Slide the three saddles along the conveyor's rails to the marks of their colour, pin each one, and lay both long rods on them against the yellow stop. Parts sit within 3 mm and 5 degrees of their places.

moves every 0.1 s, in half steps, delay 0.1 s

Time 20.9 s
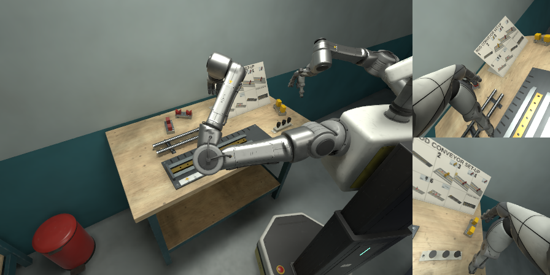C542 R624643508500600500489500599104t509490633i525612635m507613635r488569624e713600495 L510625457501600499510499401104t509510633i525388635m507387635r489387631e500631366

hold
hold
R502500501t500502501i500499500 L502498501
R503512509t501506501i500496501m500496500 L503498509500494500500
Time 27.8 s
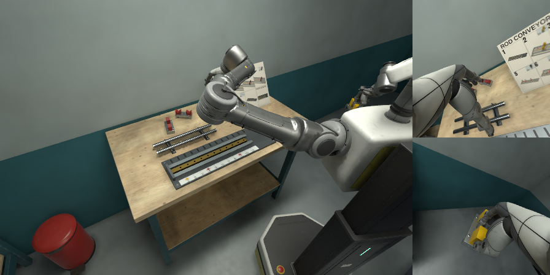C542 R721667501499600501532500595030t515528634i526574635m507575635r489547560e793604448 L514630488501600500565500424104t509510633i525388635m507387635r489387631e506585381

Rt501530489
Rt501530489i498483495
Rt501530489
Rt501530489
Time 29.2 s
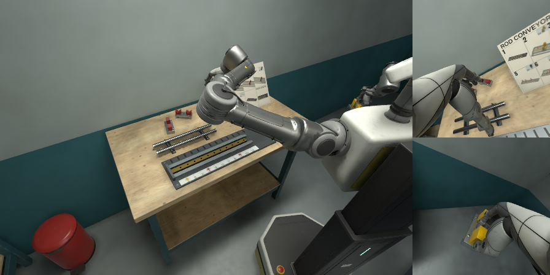C542 R722667501500600500532500595030t515528634i526574635m507575635r489547560e793602446 L513630487501600500566500424104t509510633i525388635m507387635r489387631e505585379

Rt501530489 B494511532
Rt501530489 B492516543
Rt501530490 B490519552
Rt501530490 B488522561
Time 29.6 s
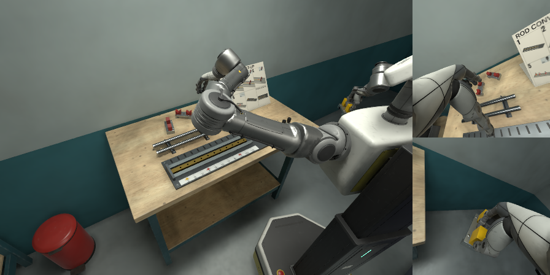C542 R707668503499600500524500597030t515528634i526574635m507575635r489547560e783602454 L501630472500600500572500430104t509510633i525388635m507387635r489387631e501585365

Rt501530489 B487524568
Rt501530489 B486526574
Rt501530489 B484528578
Rt501530489 B484529581
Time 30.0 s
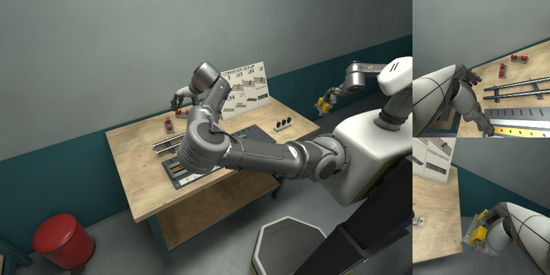C542 R671668504500600500505500600030t515528634i526574635m507575635r489547560e756602470 L475630433501600500584499445104t509510633i525388635m507387635r489387631e496585329

Rt501530489 B484529582
Rt501530489 B484528582
Rt501530489 B484528579
Rt501530489 B485527575
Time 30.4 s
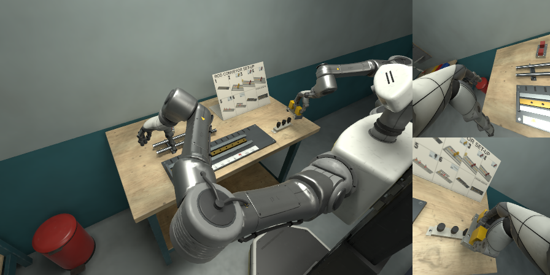C542 R623667493500600500479500598030t515528634i526574635m507575635r489547560e709603484 L452631373501600501595499469104t509510633i525388635m507387635r489387631e502585273

Rt501530489 B486525570
Rt501530489 B488522563
Rt501530489 B489519555
Rt501530489m499484493 B491516545
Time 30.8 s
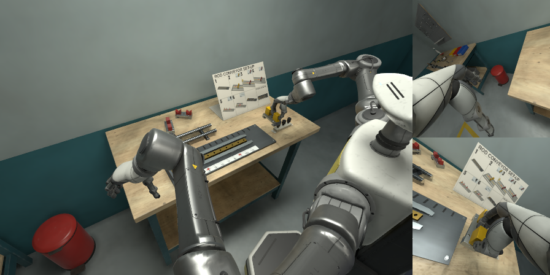C542 R593667479500600500462500592030t515528634i526574635m507575635r489547560e685603486 L447631331501600501599499487104t509510633i525388635m507387635r489387631e512585246

Rt501530489 B493513535
Rt501530489 B496509524
Rt501530490 B498504512
Rt501530490
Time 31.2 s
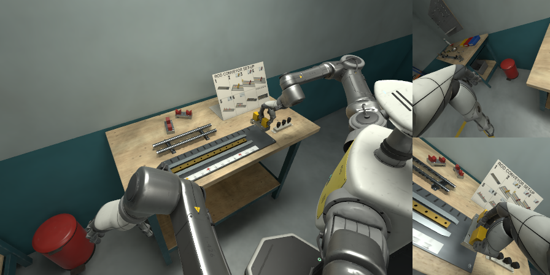C542 R577667468500600500452500588030t515528634i526574635m508575635r489547560e667603485 L447631305501600501600499497104t509510633i525388635m507387635r489387631e521585228

Rt501530490
Rt501530490
Rt501530490
Rt501530490i498484496
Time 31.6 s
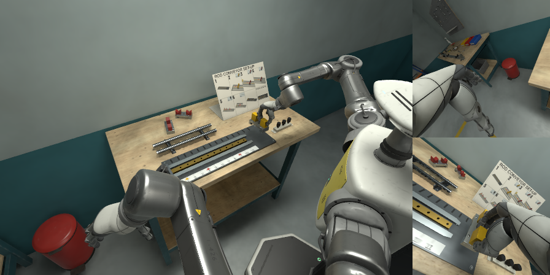C542 R577668468500600500452500587030t515528634i526574635m508574635r489547560e666603485 L448630304500600500600500498104t509510633i525388635m507387635r489387631e521585227

Rt501530490
Rt501530490
Rt501530489
Rt501530489
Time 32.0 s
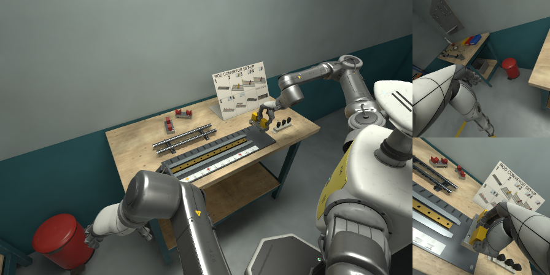C542 R576667468500600500452500587030t515528634i526574636m508574635r489547560e666603485 L447630304501600501600500498104t509510633i525388635m507387635r489387631e521585227

Rt501530490
R501502498t502530490
R498520499t502530489
R496542501t502530490
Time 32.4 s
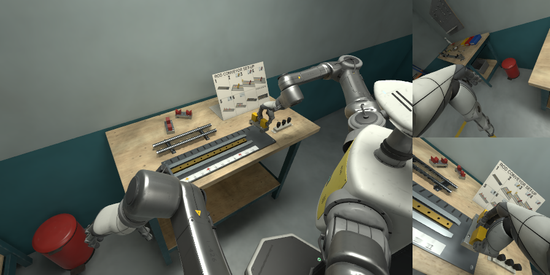C542 R576668468500600500452500587030t515528634i526574636m508574635r489547560e666603485 L447630304500600501600500498104t509510633i525388635m507387635r489387631e521585227

R491568503502502501500t502530490
R487582502t502530490
R492574498t502530490
R496552494t502530490
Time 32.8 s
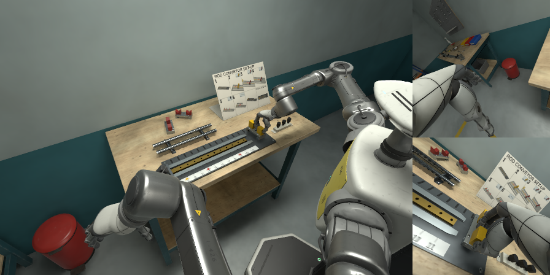C542 R574685469500600500452500588030t515528634i526574636m508574635r489547560e660613487 L447630304501600501600499498104t509510633i525388635m507387635r489387631e521585227

R485526487t502530490
R471508478t502530490
R459504472t502531490m499486495
R455502475t502531489
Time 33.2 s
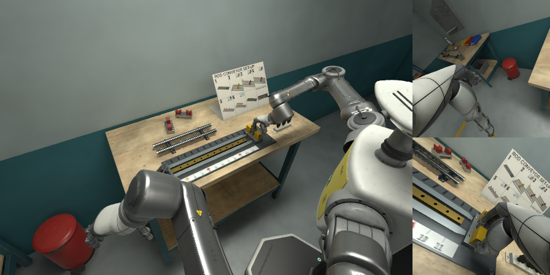C542 R570688466499600501453499588030t515527634i526573635m507574634r489547560e655616488 L448630304500600501600500498104t509510633i525388635m507387635r489387631e521585227

R455502475t502531489m499485495
R453502470t502531489
R437504461t502531489
R421506451t502531489
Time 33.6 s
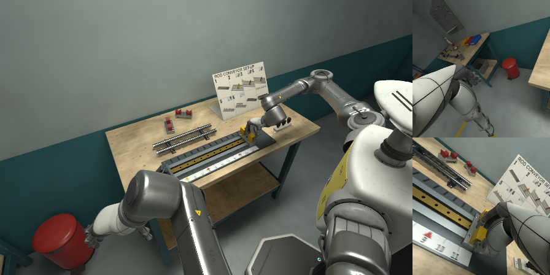C542 R557688459499600501453499588030t515527634i526573635m507574635r489547560e638622489 L448630304500600501600500498104t509510633i525388635m507387635r489387631e521585227

R411506444t502531489
R406506440t502531489
R406506440t502531489
R407504443t502531489
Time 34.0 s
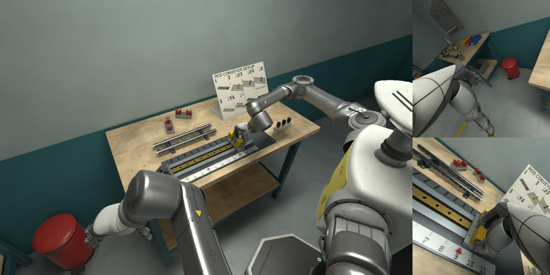C542 R541688449500600501453499588030t515527634i526573635m507574635r489547560e620627485 L447630304500600501600500498104t509510633i525388635m507387635r489387631e521584227

R405502442t502531489
R406502440t502531489
R408502441t502531489
R409502443t502531489
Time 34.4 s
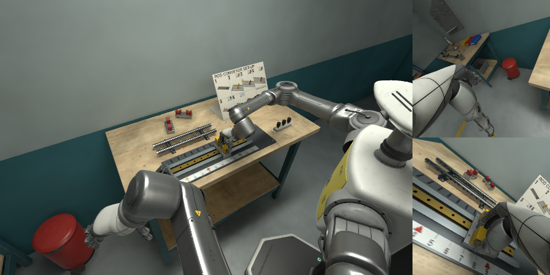C542 R521688437500600501453499588030t515527634i526573635m507574635r489547560e598630476 L447631304500600501600500498104t509510633i525388635m507387635r489387631e521585227

R409502443t502531489
R407500443t502531489
R408500441t502531489
R406500440499500502500t502531489
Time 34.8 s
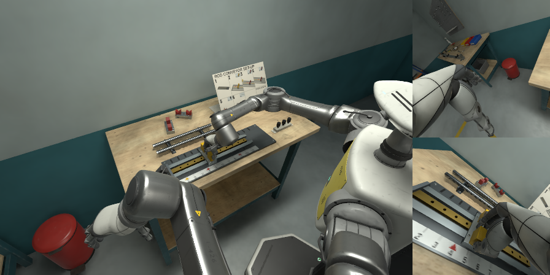C542 R501688426500600501453499588030t515527634i526573635m507574635r489547560e580630463 L447630304500600501600500498104t509510633i525388635m507387635r489387631e521585227

R406500440t502531489e429508414
R407498443t502531489
R414498447t502531489
R422498454t502531489e448478414
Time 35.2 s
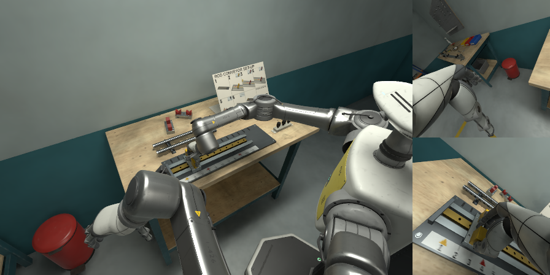C542 R481688414501600501453499588030t515527634i526573635m507574635r489547560e565630445 L447630304500600501600500498104t509510633i525388635m507387635r489387631e521585227

R444496465t502531489e465478434
R465498478t502531490m499486495
R484498491t502530490
Rt502530490
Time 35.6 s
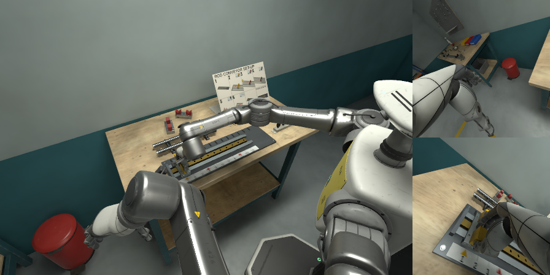C542 R470688408500600501453499588030t515527634i526573636m507574635r489547560e557626432 L447631304501600501600499498104t509510633i525388635m507387635r489387631e521584227

Rt502530490i498485496
Rt502530490
Rt501521494i498490497m499490497
Rt500506499i500497499m500497499
R504496499t500499500i500501500m500501500
R504496499498500499500
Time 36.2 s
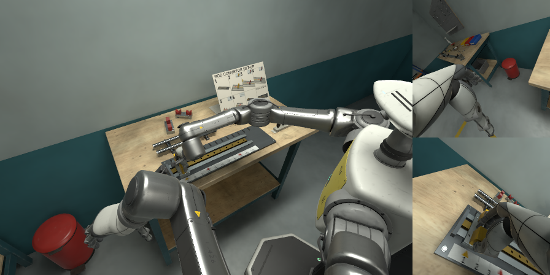C542 R470688407500600501453499588032t515526634i526574636m507575635r489547560e556626431 L447630304501600501600499498104t509510633i525388635m507387635r489387631e521584227

Ri500501500m500501500
Rt500499500
R504494501t500497500i500503500m500503500
R504476501t499493500i500507500m500507500r500498504
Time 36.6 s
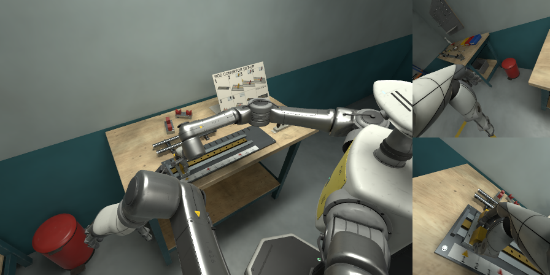C542 R470688407500600500453500588035t514525634i526576636m507576635r489547560e556626431 L447630304501600501600499498104t509510633i525388635m507387635r489387631e521585227

R504456501t499493500i499508500m500509500r500497507
R506436506502496501500m500505500r500498508
R511430518503492499500t500498500r500499506
R523448547506484496500r500500504
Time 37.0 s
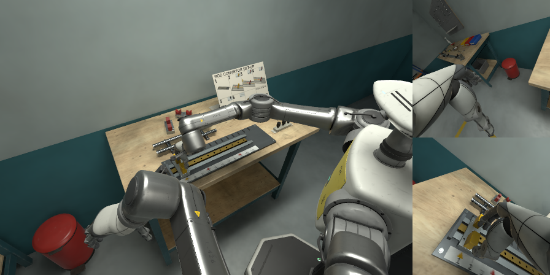C542 R471676409500600502450499587050t513518634i525584636m507584635r489544568e557619434 L447631304501600501600499498104t509510633i525388635m507387635r489387631e521585227

R532472576509474492500r500500503
R538490596511468491500r500500502
R541496601511468491500e554500580
R541498601511466491500t500501500
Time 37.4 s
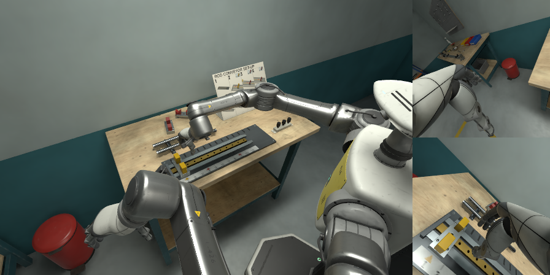C542 R478673428505599510433496574050t513517634i525584636m507584635r489544571e567616450 L447630304501600501600499498104t509510633i525388635m507387635r489387631e521584227

R540498599511466493500
R540498597511466493500
R543500596511466491500
R544500598511466491500
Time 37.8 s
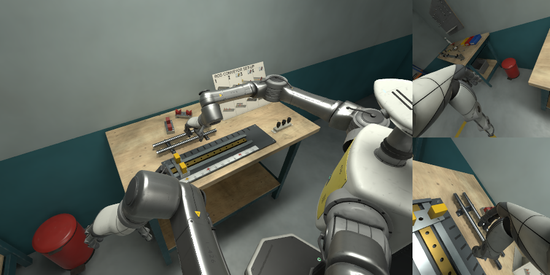C542 R485673446506598519418495557049t513518634i525584636m507584635r489544571e578615462 L447631304501600501600499498104t509510633i525388635m507387635r489387631e521584227

R541500600511468491500
R541498601511468491500e565506546
R540498599511466493500 Le500496506
R540498597511466493500
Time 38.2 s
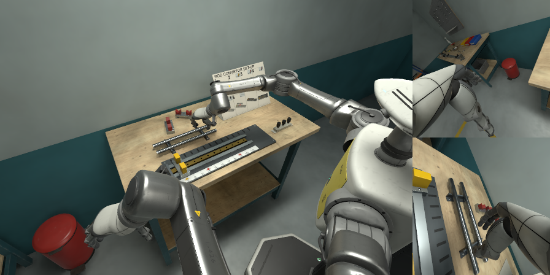C542 R494673470507595530405497532049t513518634i525584636m507584635r489544571e596615476 L447630304501600501600499498104t509510633i525388635m507387635r489387631e521585227

R539500588511470493500
R530498569508478494500
R523502545505484497500
R512500521503492499500
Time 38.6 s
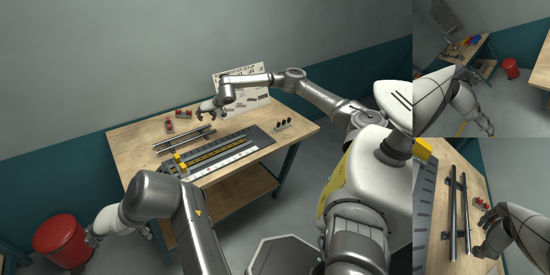C542 R499673484505593536401500516049t513518634i525584636m507584635r489544571e605615480 L447630304500600501600500498104t509510633i525388635m507387635r489387631e521585227

hold
hold
R502498501 B501500500
B506497500
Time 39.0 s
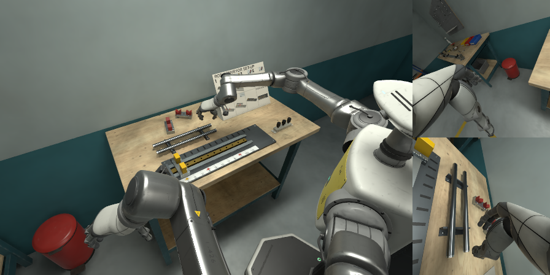C542 R500673486505593537401500514049t513518634i525584636m507584635r489544571e607615481 L447631304501600501600499498104t509510633i525388635m507387635r489387631e521585227

B515492501
R501502503 B526487502
B536482503
B544478503
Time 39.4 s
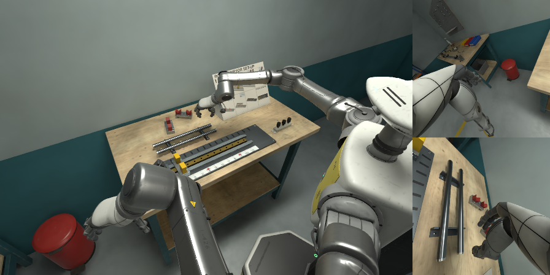C542 R494673495505593538401500513049t513518634i525584636m507584635r489544571e601615491 L443630313500600501600500498104t509510633i525388635m507387635r489387631e517584237

B549476503
B551475503
B551475504
B550475504
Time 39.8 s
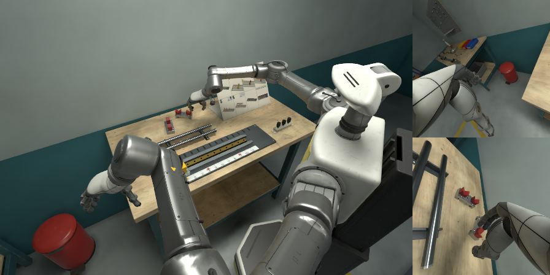C542 R483674512504593537401500512049t513518634i525584636m507584635r489544571e592615506 L433631330501600501600499499104t509510633i525388635m507387635r489387631e509585251

B546477503
B539481502
B530485502
B521490501
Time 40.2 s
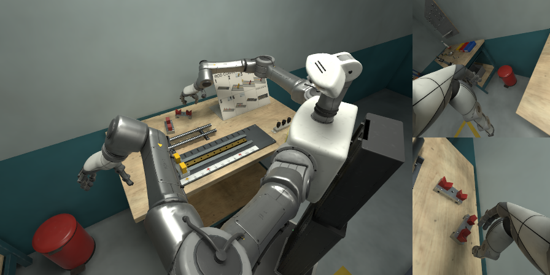C542 R471674530504593537401500512049t513518634i525584636m507584635r489544571e579615528 L422631348501600500600499500104t509510633i525388635m507387635r489387631e498586271

B510495501
hold
hold
hold
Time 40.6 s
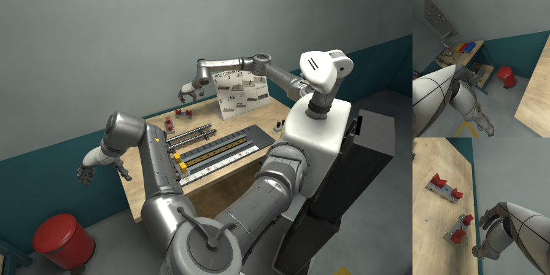C542 R470673532504593537401500511049t513518634i525584636m507584635r489544571e577615530 L422630349500600501600500500104t509510633i525388635m507387635r489387631e497586273

hold
hold
hold
hold
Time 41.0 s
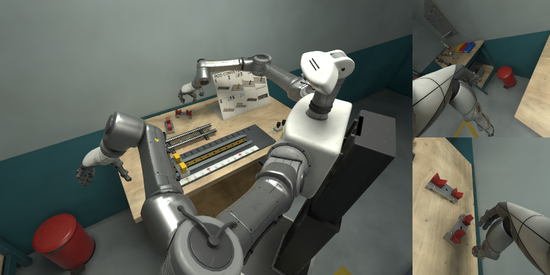C542 R470674532504593537401500511049t513518634i525584636m507584635r489544571e577615530 L421631349501600501600499500104t509510633i525388635m507387635r489387631e497585274

hold
hold
hold
R502514501
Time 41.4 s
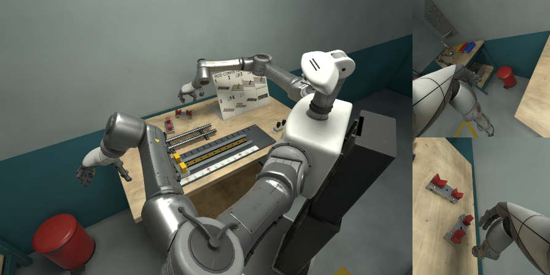C542 R470673532504593537401500511049t513518634i525584636m507584635r489544571e577615530 L421630349500600501600500500104t509510633i525388635m507387635r489387631e497585274

R501530498
R500548494
R501558492
R502560494
